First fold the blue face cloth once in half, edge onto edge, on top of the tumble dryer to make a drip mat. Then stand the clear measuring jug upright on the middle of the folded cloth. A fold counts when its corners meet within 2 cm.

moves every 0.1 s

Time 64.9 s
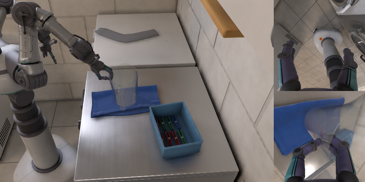C542 R473663449556583501582444509000t500499592i508508595m492507595e404600464 L381704540500600500575500434083t500550596i508451597m492451597e337630555

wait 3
Rt500519486i500475481m500476481
R500500500t500510494i500486492m500487492
Rt500499500i500499500m500499500
Ri500501500m500501500
Rt500499500
Rt500499500i500500499m500500499
Rt500498500i500500499m500500499
Rt500493502i500504500m500505500
Rt500484503i500510500m500511500
R500500500t500481503i500514501m500514501
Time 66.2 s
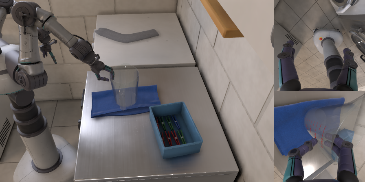C542 R473663449556583501582444509017t500488594i508517596m492516596e404600464 L381704540500600500575500434083t500550596i508451597m492451597e337630555

Ri500511501m500510501
Rt500492501i500506501
Ri500501500
Ri500499500
Rt500499500
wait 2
R500486500
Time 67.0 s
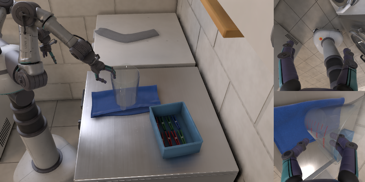C542 R473663449556583501582444509036t500476596i508524597m492523597e404600464 L381704540500600500575500434083t500550596i508451597m492451597e337630555

R500471500500500501500
R497462501500500503500e484501502
R493460500500500505500e483495488
R487463498500500510500e486494485
R482469499499500515500e492496491
